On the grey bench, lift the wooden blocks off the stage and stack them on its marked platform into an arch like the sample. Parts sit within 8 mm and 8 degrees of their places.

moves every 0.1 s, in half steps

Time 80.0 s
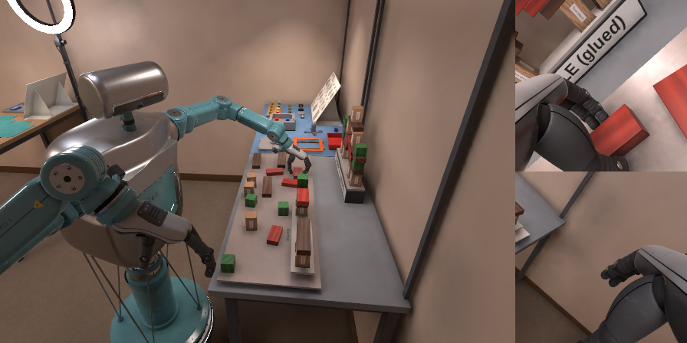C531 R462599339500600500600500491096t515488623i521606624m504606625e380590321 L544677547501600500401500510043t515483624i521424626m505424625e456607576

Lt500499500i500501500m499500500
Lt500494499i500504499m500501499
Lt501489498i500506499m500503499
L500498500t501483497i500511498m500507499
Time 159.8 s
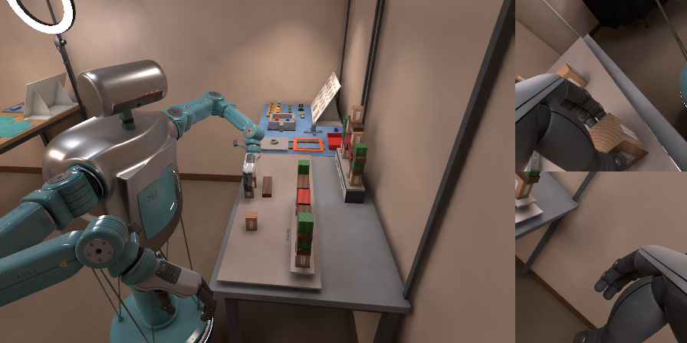C531 R462632339500600500600500492053t515513624i521581625m504581625e369598322 L488669506500600500511500599040t515480624i521425625m504425625e447603581

L500498500t501484497i500510499m500506499
L500482500i500509498
L503462496t501486497i500510498m500506499
L508432487502492500500i499511498
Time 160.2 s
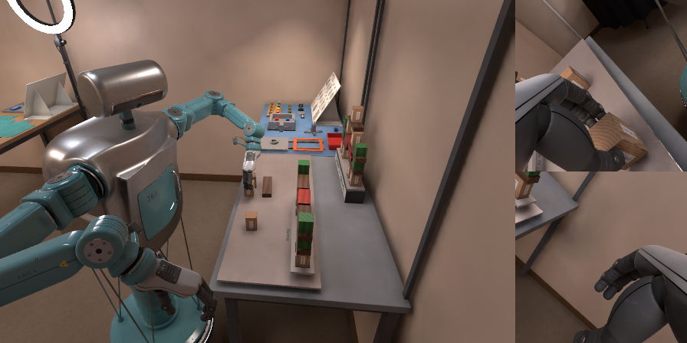C531 R462632339500600500600500492053t515513624i521581625m504581625e369598322 L488665506500600500511500599035t515477624i521427625m504427625e447602581

L514408474502484500500i499510498
L523402457500476500500t501485497
L533408442500468500500
L539420431500462500500
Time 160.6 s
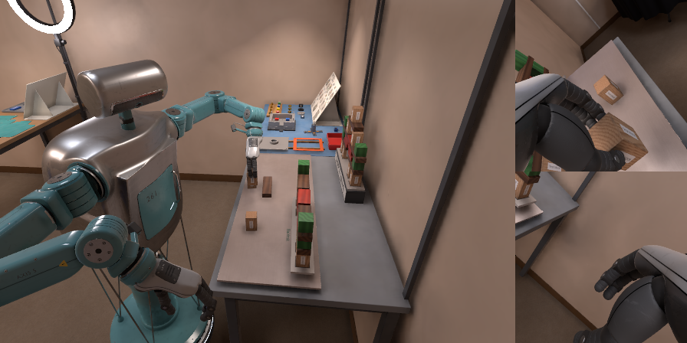C531 R462632339500600500600500492053t515513624i521581625m504581625e369598322 L493646498500600501494499600035t515477624i521428625m504427625e452601579

L542432425500458500500e566490461
L544444422498456500500
L544450420498456500500
L545458418498454500500
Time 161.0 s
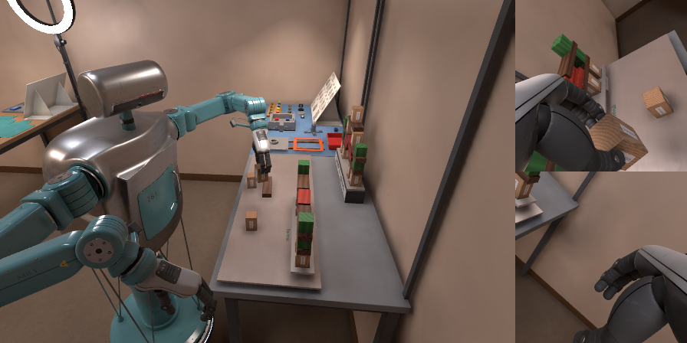C531 R462632339500600500600500492053t515513624i521581625m504581625e369598322 L501634484500600501468499595035t515477624i521428625m504427625e467599569

L547464418498452500500
L547470416500452500500
L547474416500452500500
L547478416498452498500e554470407
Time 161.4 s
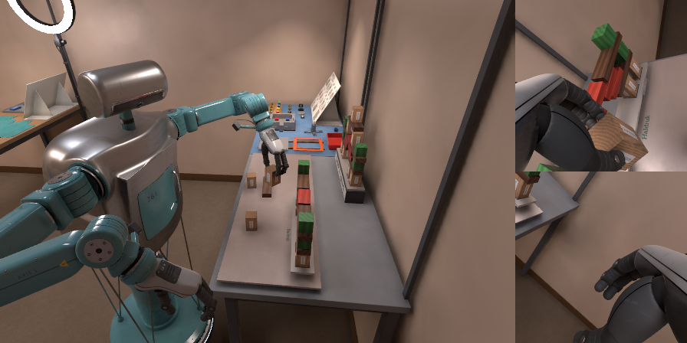C531 R462632339500600500600500492053t515513624i521581625m504581625e369598322 L512626464499600501435499576035t515477624i521428625m504427625e482595551

L547480416498452498500
L547482414500452500500
L547486414500452500500
L547490414500452498500
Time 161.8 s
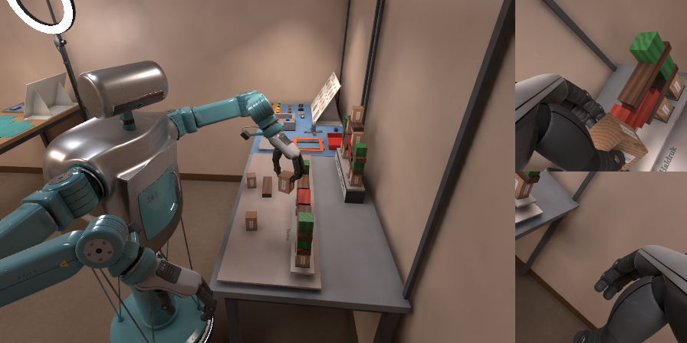C531 R462632339500600500600500492053t515513624i521581625m504581625e369599322 L522622446499600500413499549035t515477624i521428625m504427625e490589529

L547494418500452498500
L542496425500458500500
L536498439500464500500
L527500458500474498500
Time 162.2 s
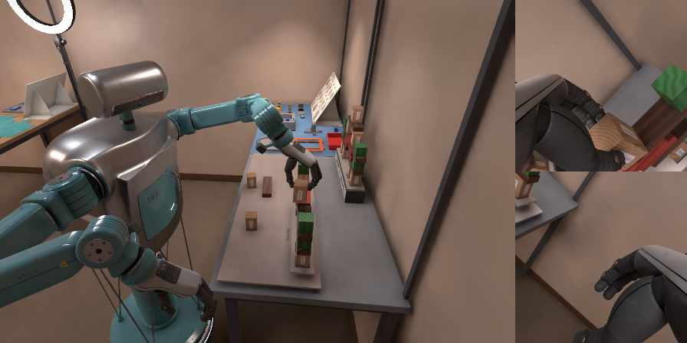C531 R462632339500600500600500492053t515513624i521581625m504581625e369599322 L530620430499600500402499520035t515477624i521428625m504427625e492585506

L516502474500484498500
hold
L502502498
Lt500485496i500510498m500506498
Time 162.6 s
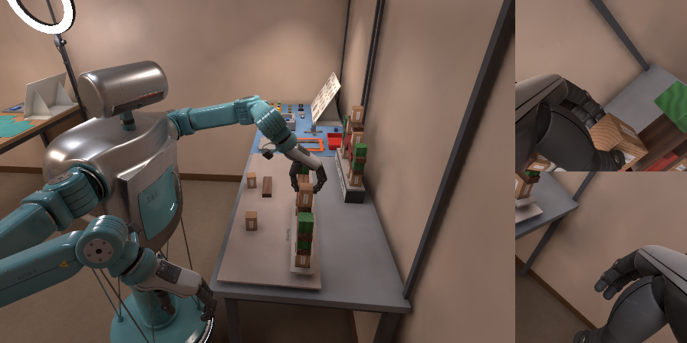C531 R462632339500600500600500492053t515513624i521581625m504581625e369599322 L532620427500600500401500513035t515477624i521428625m504427625e491585500

hold
hold
L500506500e500498502
L500512498e500500500
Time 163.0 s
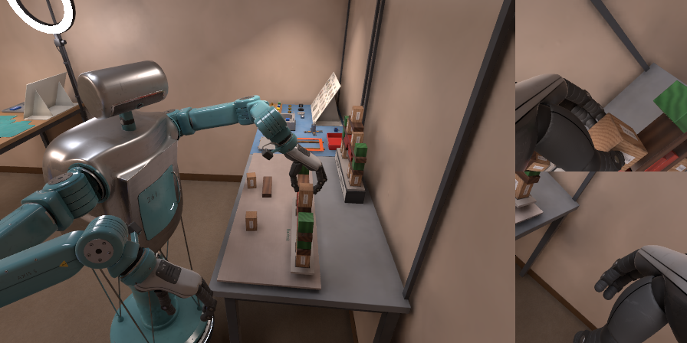C531 R462632339500600500600500492053t515513624i521581625m504581625e369599322 L533620427500600500401500513035t515477624i521428625m504427625e491585501

L500520498e500502500
L498524498e502510500
L500520500
L500516502
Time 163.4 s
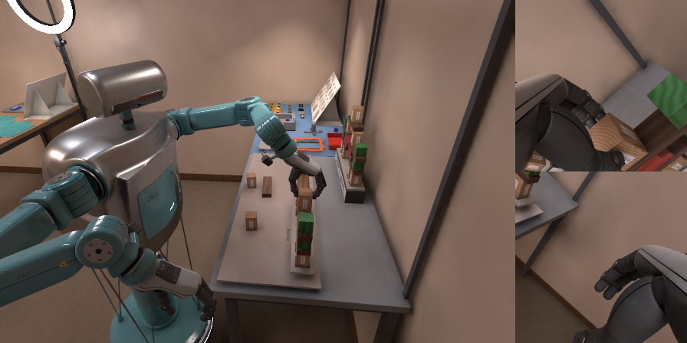C531 R462632339500600500600500492053t515513624i521581625m504581625e369598322 L532625426500600500401500513035t515477624i521428625m504427625e491587501

hold
L500502500
hold
L500502500
Lt500489498i500507499m500504499
Lt500496500i500502500m500501500
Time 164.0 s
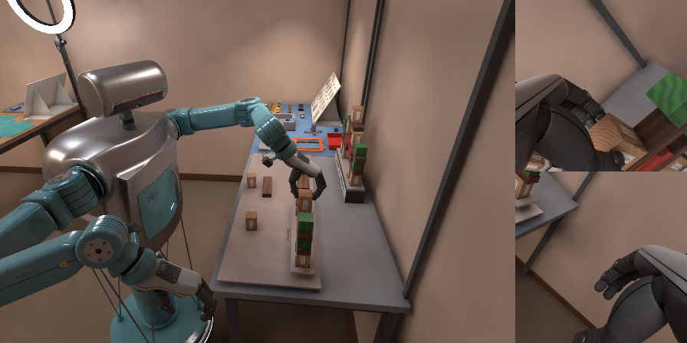C531 R462632339500600500600500492053t515513624i521581625m504581625e369598322 L532626426500600500401500513036t515479624i521427625m504427625e492587501

L500500500t500501500i500499500m500499500
Lt500501500i500499500m500499500
L500498500t500502500i500498500m500498500
L500496500t500502500i500498500m500498500
L500492500t500506500i500494500m500494500
L500478500t500507500i500494500m500494500
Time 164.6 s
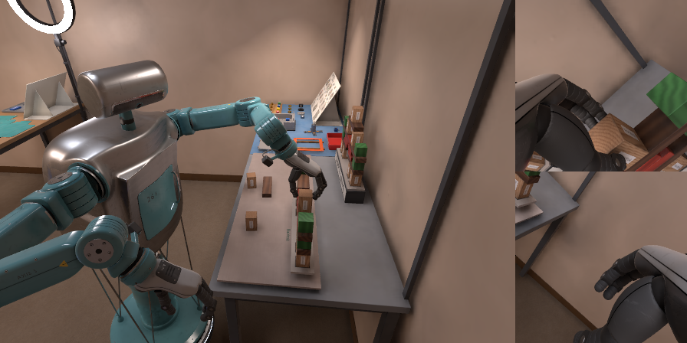C531 R462632339500600500600500492053t515513624i521581625m504581625e369598322 L532625427500600500401500513043t515482624i521424625m504423625e491587501

L499462504500502500500i500495500
L491452521500510500500
L481454546500518500500
L469476574500528500500
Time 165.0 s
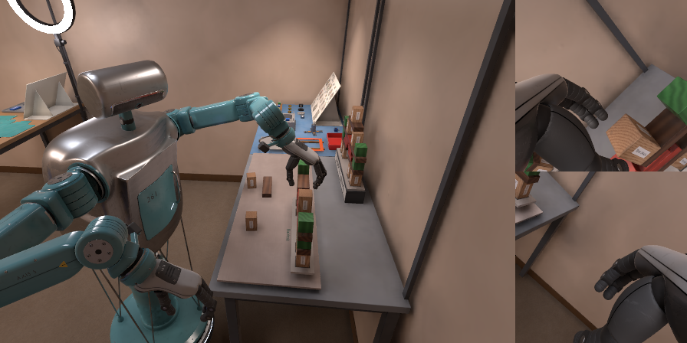C531 R462632339500600500600500492053t515513624i521581625m504581625e369598322 L530616431500600500402500520053t514487624i521419625m504419625e491583506

L459502595500536500500e497510625
L456522605500540500500
L456532605500540502500
L456540603502540502500
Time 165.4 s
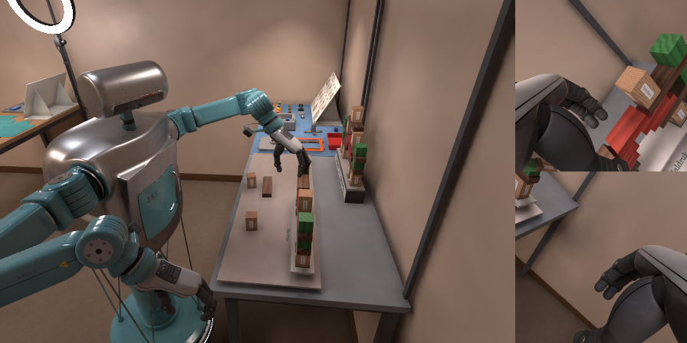C531 R462632339500600500600500492053t515513624i521581625m504581625e369599322 L522619452501600500411501545053t514487624i521419625m504419625e489588534

L456546601502540502500
L457550599502540502500
L457550599500538502500
L457552599500538502500
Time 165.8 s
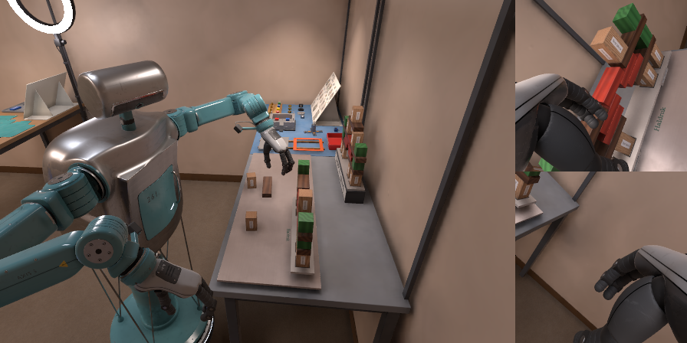C531 R462632339500600500600500492053t515513624i521581625m504581625e369599322 L513629473501600500427501569053t514487624i521419625m504419625e477596559

L457554599500538502500
L459556597502538502500
L459556597502538502500
L459556597500538502500
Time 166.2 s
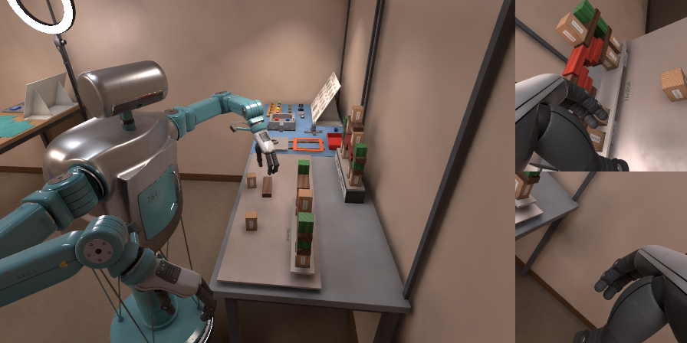C531 R462632339500600500600500492053t515513624i521581625m504581625e369599322 L504640493500600500449500586053t514487624i521419625m504419625e456601576

L459558597500538502500
L459560595502538502500
L460558593502538500500
L465552584500534500500
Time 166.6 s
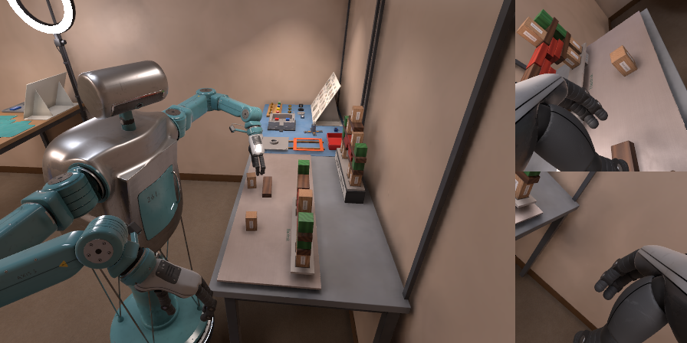C531 R462632339500600500600500492053t515513624i521581625m504581625e369599322 L495652513500600500474500597053t514487624i521419625m504419625e438599584

L471544570500528500500e460498510
L478534549502520500500e477504505
L487520530502512500500
L494510515502506500500
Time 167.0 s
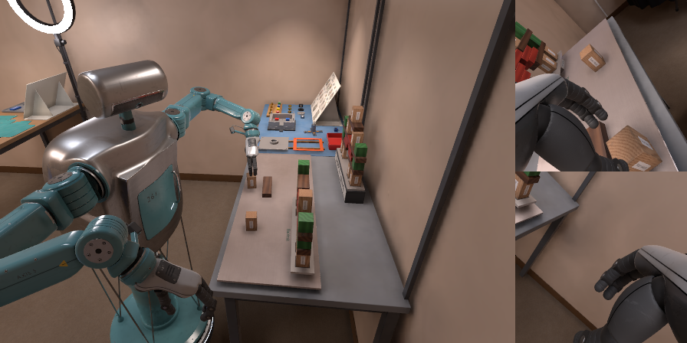C531 R462632339500600500600500492053t515513624i521581625m504581625e369598322 L490660525500600500489500599053t514487624i521419625m504419625e431599586

hold
hold
hold
L500508498
L500518498
